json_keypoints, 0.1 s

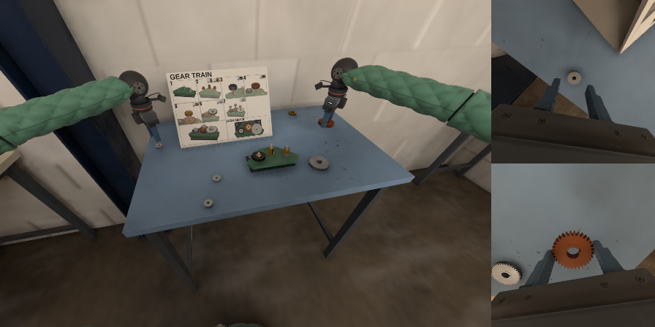R 882 -330 78, 0 0 -100, 82 -58 0, 67. L 763 409 59, 0 0 -100, -71 -71 0, 44. Camera 147 4 487, 73 3 -68, 4 -100 0
{"right": {"points": [881.4, -330.4, 197.5, 846.4, -305.1, 77.4, 917.2, -355.4, 77.6]}, "left": {"points": [762.6, 408.7, 179.2, 740.1, 386.0, 59.2, 785.7, 431.5, 59.3]}}

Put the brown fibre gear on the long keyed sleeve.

{"right": {"points": [851.4, -290.1, 204.1, 830.3, -258.5, 84.0, 873.3, -322.1, 84.2]}, "left": {"points": [762.6, 408.5, 178.6, 740.0, 385.9, 58.5, 785.6, 431.4, 58.6]}}
